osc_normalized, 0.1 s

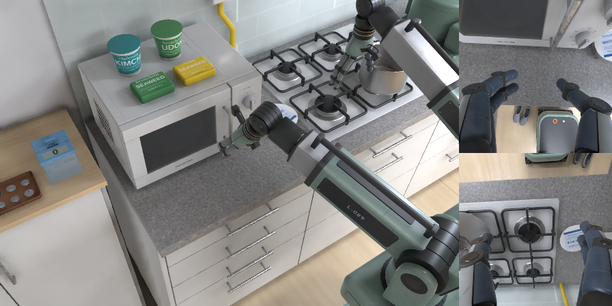R 624 -140 1146, 0 0 -100, 0 100 0, 126, tips 0 -75 146, 12 74 147, -12 74 147. L 599 307 1103, 51 0 -86, 0 -100 0, 57, tips 0 41 146, 12 -34 147, -12 -34 147. Camera -131 779 2041, 57 -35 -74, -53 -85 -1

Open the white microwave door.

[-0.002, -0.132, 0.001, 0.000, 0.000, 0.000, -1.00, 0.000, 0.000, 0.000, 0.000, 0.000, 0.000, 0.000, 0.000, 0.000, 0.059, -0.056, -0.007, 0.001, -0.050, 0.001, 0.30, 0.000, 0.003, -0.006, 0.000, 0.037, -0.006, 0.000, 0.037, -0.006]
